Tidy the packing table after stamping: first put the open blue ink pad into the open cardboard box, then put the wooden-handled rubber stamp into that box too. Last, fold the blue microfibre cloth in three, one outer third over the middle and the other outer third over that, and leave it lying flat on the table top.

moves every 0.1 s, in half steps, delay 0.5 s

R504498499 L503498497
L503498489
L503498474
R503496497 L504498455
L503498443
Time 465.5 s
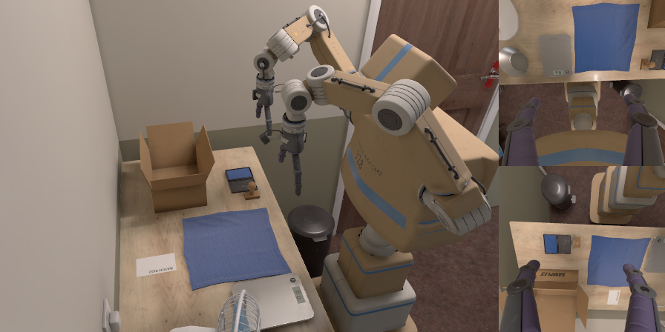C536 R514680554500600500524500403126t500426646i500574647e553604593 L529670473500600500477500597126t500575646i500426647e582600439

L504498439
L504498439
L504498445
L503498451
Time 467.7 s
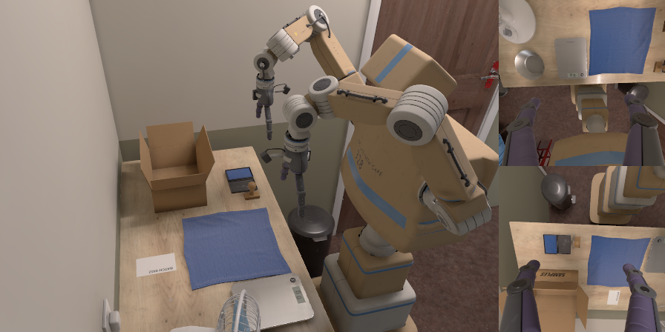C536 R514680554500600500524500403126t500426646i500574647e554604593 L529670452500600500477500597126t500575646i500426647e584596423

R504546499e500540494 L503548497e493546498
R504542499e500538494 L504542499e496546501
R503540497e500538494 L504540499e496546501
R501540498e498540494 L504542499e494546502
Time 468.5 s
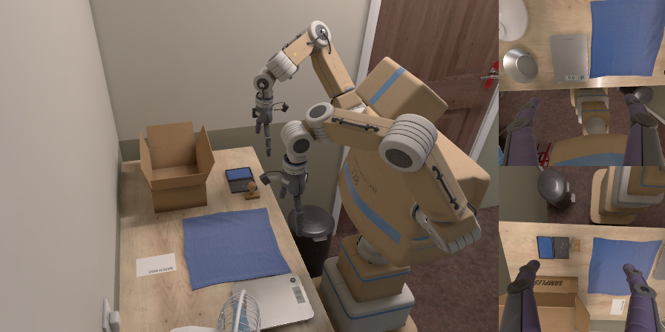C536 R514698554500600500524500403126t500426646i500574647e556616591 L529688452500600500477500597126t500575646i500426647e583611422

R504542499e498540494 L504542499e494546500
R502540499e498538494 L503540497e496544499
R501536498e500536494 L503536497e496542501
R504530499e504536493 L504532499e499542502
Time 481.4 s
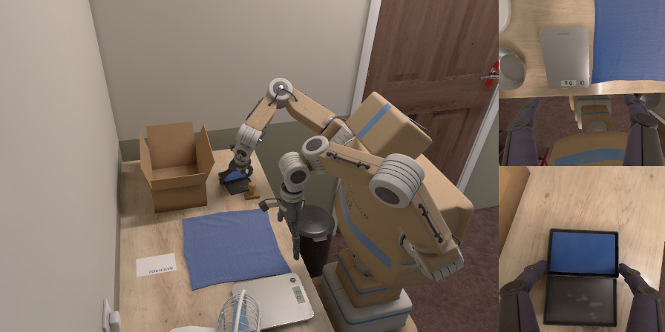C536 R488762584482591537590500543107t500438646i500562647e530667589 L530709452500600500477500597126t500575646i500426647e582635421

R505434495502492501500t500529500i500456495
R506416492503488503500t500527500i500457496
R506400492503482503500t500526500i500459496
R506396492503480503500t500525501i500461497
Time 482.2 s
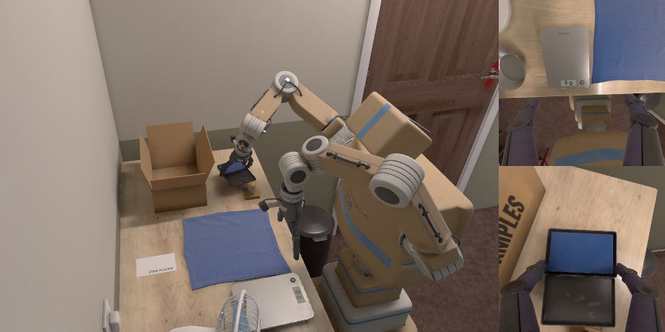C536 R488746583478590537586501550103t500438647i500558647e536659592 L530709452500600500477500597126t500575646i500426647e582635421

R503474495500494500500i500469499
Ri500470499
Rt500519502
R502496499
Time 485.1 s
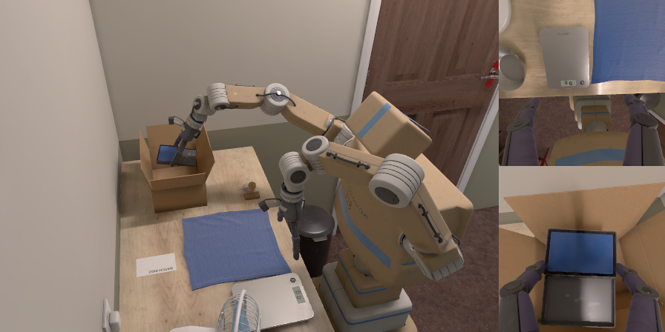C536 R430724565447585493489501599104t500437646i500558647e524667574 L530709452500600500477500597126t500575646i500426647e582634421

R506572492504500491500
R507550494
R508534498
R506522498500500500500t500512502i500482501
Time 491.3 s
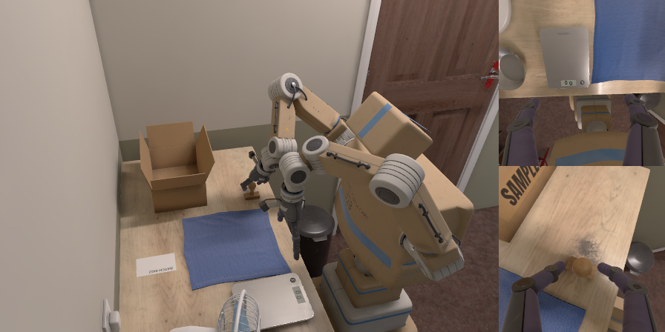C536 R505750557473587542584500555043t500470646i500530646e532650563 L530709452500600500477500597126t500575646i500426647e582634421

Rt500525488i500464482
R502494499t500526488
R500482500t500525489
R498466499500498500500
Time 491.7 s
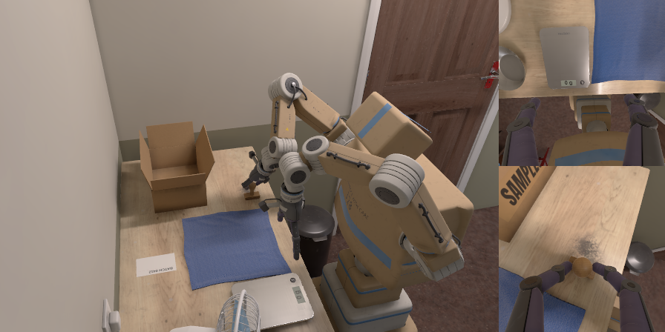C536 R505749557473587542584500555027t500478646i500522646e533650563 L530709452500600500477500597126t500575646i500426647e582634421

R492444500500494500500
R486426502500488500500
R476412504501482502500
R468404505502478501500
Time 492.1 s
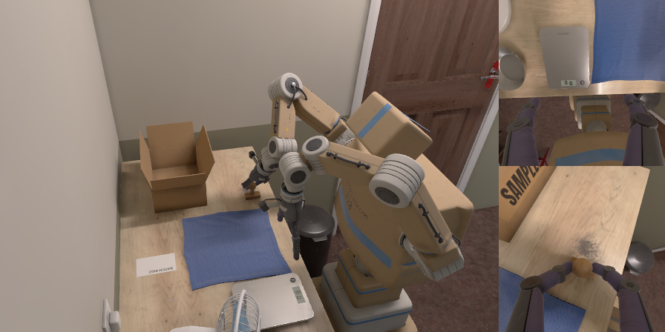C536 R505749557473587542584500555024t500480645i500521646e533649563 L529709452500600500477500597126t500575646i500426647e582634421

R466406503502478499500
R466412503500478500500
R474432503501482502500e533482514
R485452504502486501500e522486504
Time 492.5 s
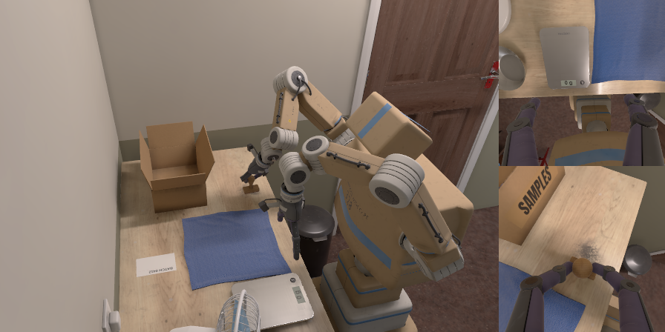C536 R503737557470587540580500560024t500480645i500521646e541642569 L530709452500600500477500597126t500575646i500426647e582634421

R492474502
R498488499
hold
hold
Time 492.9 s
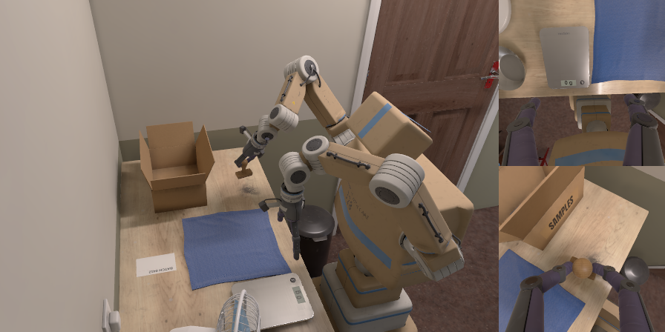C536 R495719558464587535570500571024t500480645i500521646e549637575 L529709452500600500477500597126t500575646i500426647e582635421

R504496499
hold
R502494499500498500500
R494480500500494500500
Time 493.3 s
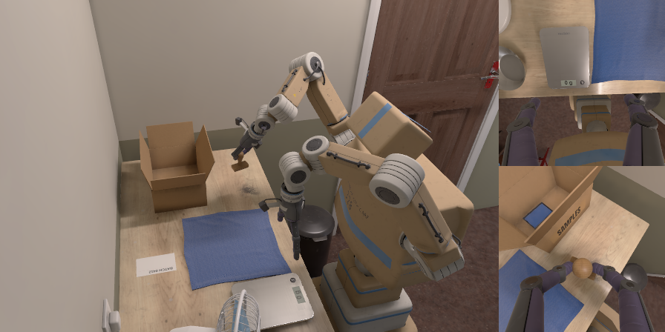C536 R493715559463586534567499574024t500480645i500521646e550636574 L529709452500600500477500597126t500575646i500426647e582635421

R484460502500490500500
R468436505500482500500
R452420507501476502500
R435418512501474502500
R421424515501476502500
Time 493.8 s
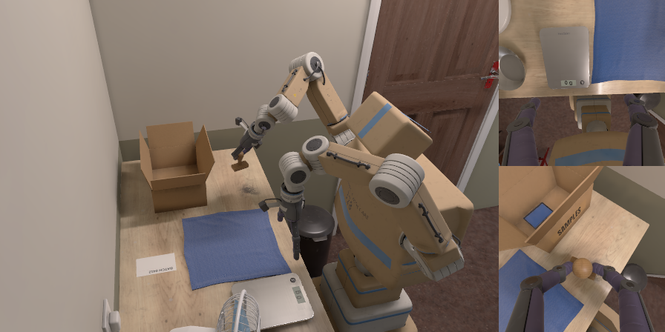C536 R493714559462586534565499576024t500480645i500521646e551636575 L530709452500600500477500597126t500575646i500426647e582635421

R408446519501482502500
R398468522501486504500
R397496524
R397518526
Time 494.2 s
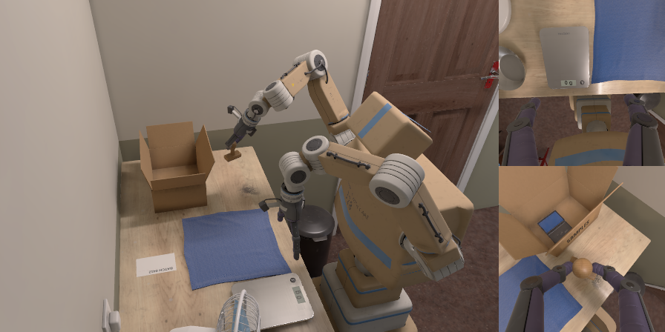C536 R483700561458586527554500584024t500480645i500521646e554634576 L530709452500600500477500597126t500575646i500426647e582634421

R404540528501498504500
R411556532501494504500
R442574537499488502500e441572520
R467590538496484501500e461566561
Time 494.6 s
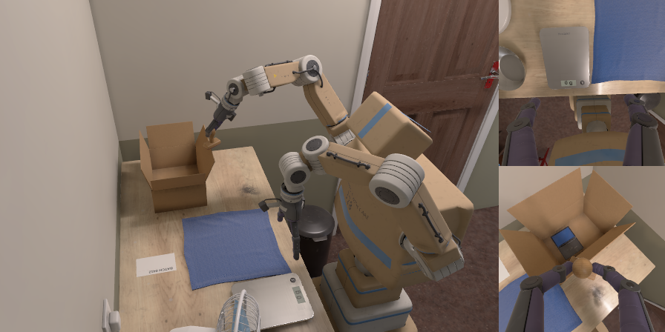C536 R462693565455586523545500589024t500480645i500521646e545639568 L529709452500600500477500597126t500575646i500426647e582634421

R474600542498484501500e468568565
R469594539500488500500e469572538
R459594538500490500500e460582507
R454588537501492502500e459584478 Lt500495500i500506500
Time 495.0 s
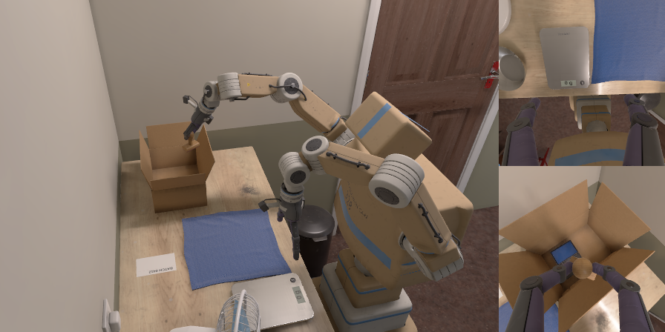C536 R444704572453586521541500591024t500480645i500521646e531652566 L529709452500600500477500597126t500575646i500426647e582634421

R456590537502494501500 Lt500488500i500512500
R463586531502496501500 Lt500488500i500512500
R474566519502496501500 Lt500490500i500511500
R486548508 Lt500493500i500511500
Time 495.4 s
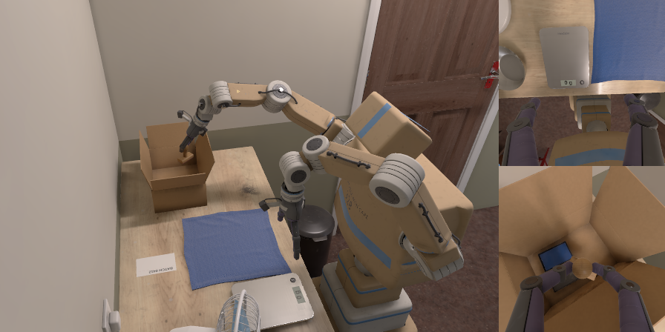C536 R437725581453587515533501595024t500480645i500521646e524667575 L529709452500600500477500597126t500575646i500426647e582634421

R496532501 Lt500495500i500511500
R502524499t500518493i500473489 Lt500495500i500511500
R506512498t500506498i500490497 Lt500494500i500511500
Rt500499500i500501500 Lt500493500i500511500
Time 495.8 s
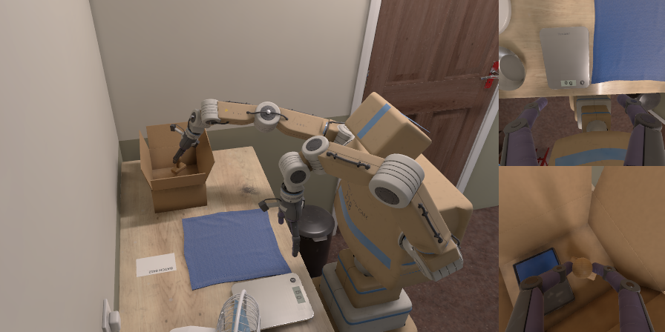C536 R428742588452587515529500596024t500480645i500521646e518684567 L529709452500600500477500597104t500561646i500440647e582635421

Rt500497500i500503500 Lt500492500i500511500
Rt500496500i500504500 Lt500492500i500512500
Rt500491500i500508500 Lt500492500i500512500
Lt500492500i500512500
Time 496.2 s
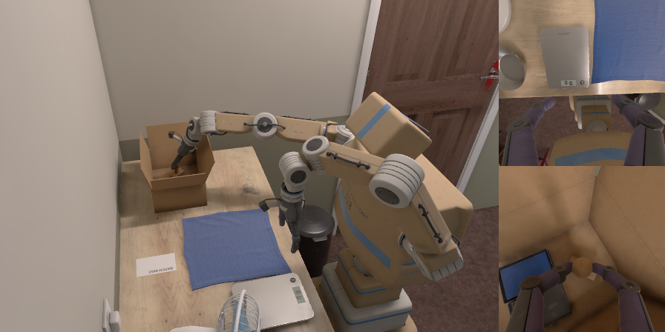C536 R427748588452586515529500596025t500479645i500521646e517689566 L530709452500600500477500597084t500554646i500453647e582635421

Lt500491500i500511500
Lt500488500i500506500
Lt500488500i500504500
R508494498t500500501 Lt500491500
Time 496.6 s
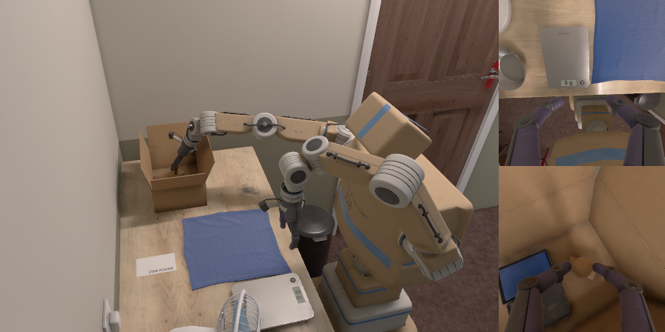C536 R427748588452586515529500596036t500473645i500526646e517689566 L529709452500600500477500597060t500543646i500467647e582635421

R510480497500498500500 Lt500494498i500512497
R514460496499496498500 Lt500495500i500501500
R531436492496490495500 Lt500497500
R550420484495482491500 Li500495501
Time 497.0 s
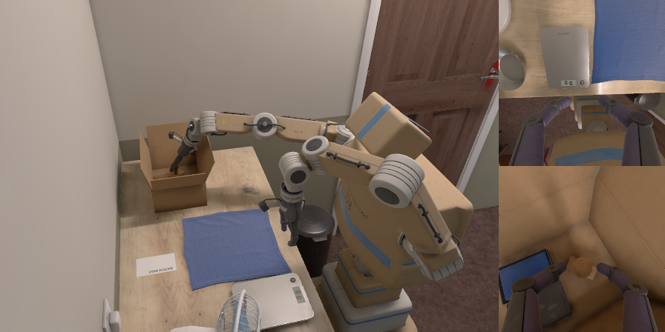C536 R427748588452586515529500596046t500468645i500531646e517689566 L529709452500600500477500597037t500530647i500477647e582635421

R568414477496474486500
R581418470495470483500 L504500499
R584418465498474484500 L507510502500494500500
R582416459498480486500 L508524508500486500500
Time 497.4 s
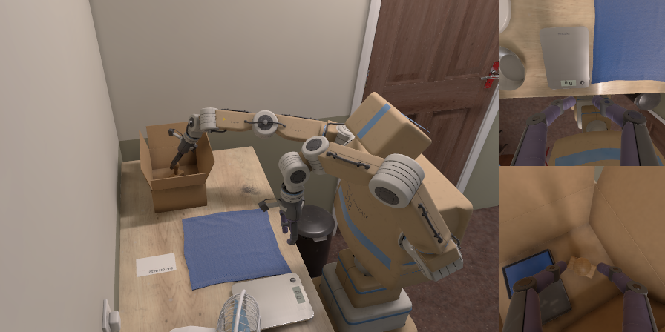C536 R428742588453587512526500597046t500468646i500531646e518683567 L529709452500600500477500597026t500523646i500481646e582635421

R579414454499488488500 L514542515502478499500
R578418450499492490500t500506500i500495501e536434494 L516556521502472499500
R583436448498492486500i500491501e543436497 L517564524499468498500
R593458448493488481500t500506499i500496500e544444502 L514568527500466500500
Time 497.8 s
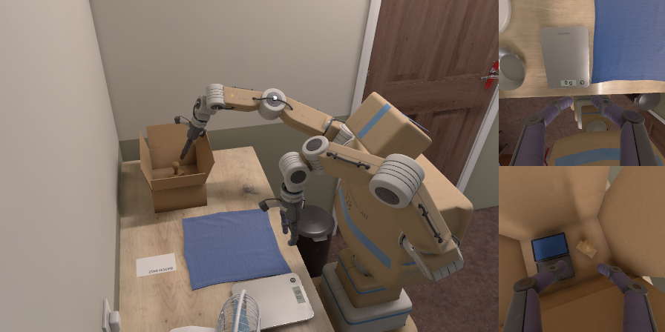C536 R442725582460592502508501600046t500468646i500531646e525666577 L530710452500600500475500597028t500523646i500478647e582635421

R598490450489484474500t500505500i500494500e534466511 L510566528500466500500
R599514452486482471500t500506499i500493498e524482520 L507558525500468500500
R599532452485480469500t500502500i500497500e518496526 L505544519500468500500
R599542452486480471500e511508532 L504532514502468499500
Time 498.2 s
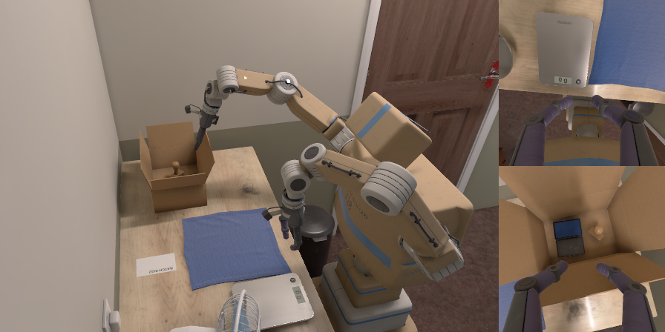C536 R457709572466594499500501600038t500473646i500528647e534653579 L532721456501600500458500591028t500523646i500478647e576639418

R594548449487484475500 L503520510502468499500
R593554448490486478500 L502514508502466499500
R589558447491488482500 L504510507502468499500
R587562445492492486500 L504508505502468499500
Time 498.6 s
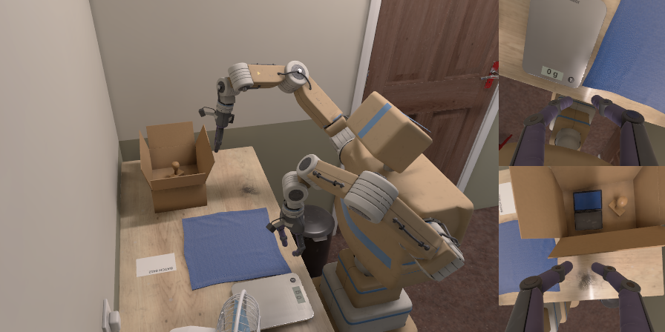C536 R477711562485598487489511599025t500479646i500521646e541647584 L533733462501600500437501578028t500523646i500478647e568646420

R584564444493494489500 L504508505502468499500
R580568443496496493500 L503512503502466499500
R573574447496498495500 L503518503502466501500
R563574456495498495500 L503526503502470499500
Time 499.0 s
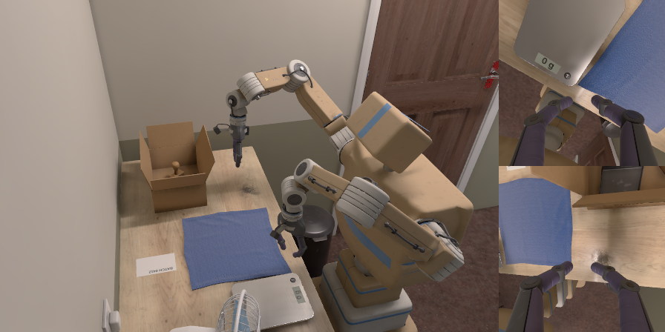C536 R495722552501598480481520596027t500478646i500522647e543652594 L533737464502600502421501561028t500523646i500478647e565650419

R543562469 L503532503500478500500
R524546483 L502534501500486500500
R512526492 L504524499
R507510496499500498500
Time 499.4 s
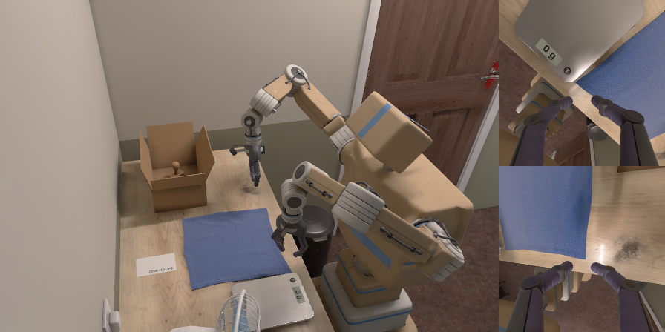C536 R511736541506597477479523595027t500478646i500522647e541660599 L533740465502600503409500541028t500523646i500478647e563653418

hold
hold
L502498499
hold
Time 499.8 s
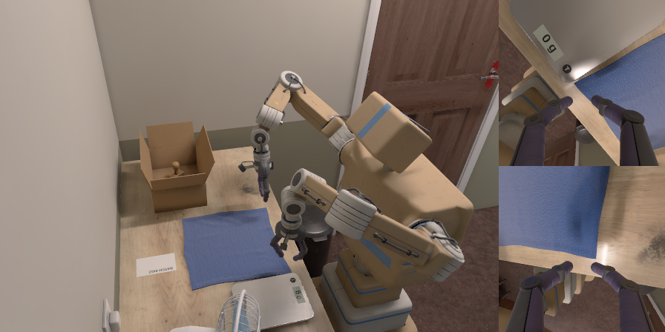C536 R516747537508597476479525594027t500478646i500522647e538666600 L533747466502600504405501530028t500523646i500478647e560658418

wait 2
R501506498505500503500 L502506499
R501516496512500505500 L500516500
R503526495521500507500 L500526500
R502530493525500508500 L498532501
R502534493525500510500 L498536501
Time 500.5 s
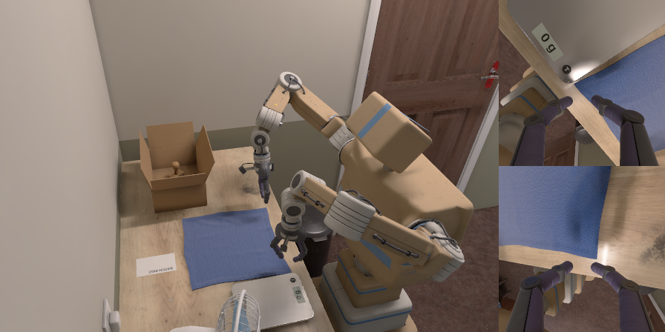C536 R517747537509597475479526594027t500478646i500522647e538666600 L533747466502600504405500530028t500523646i500478647e560658418

R500538494524500510500 L499540502
R501540498516500506500 L501540502
R503536497509500504500t500505500i500495500 L502536499t500495500i500505500
R503520495 L498522501
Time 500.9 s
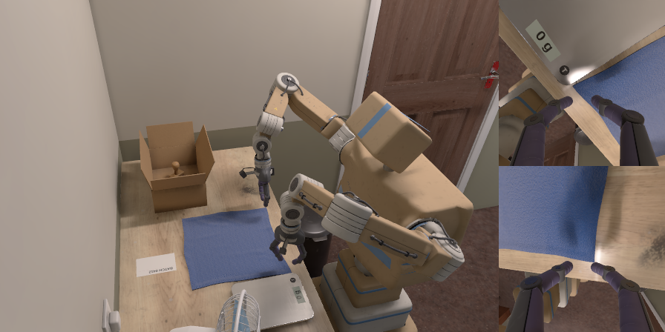C536 R516752536505599487478513597027t500478646i500522647e533664592 L533752466502600504405500530028t500523646i500478647e558661419

R504506493t500505500i500495500 L496506501t500495500i500505500
R504502493t500505500i500495500 L496504501t500501500i500505500
R504500493t500504500i500495500 L496504501i500505500
R504500493t500504500i500495500 L494502502i500505500
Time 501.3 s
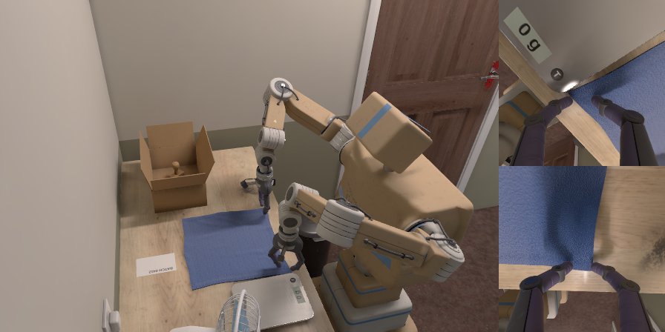C536 R516761536500600500478500598025t500479646i500521647e527665582 L532761466502600504405501530026t500522646i500479647e555666420

R504502493t500504500i500495500 L494502502i500504500
R504500491t500504500i500495500 L494502502i500504500
R504500493t500503500i500496500 L494502500i500504501
R503500495t500503501i500495500 Li500504501
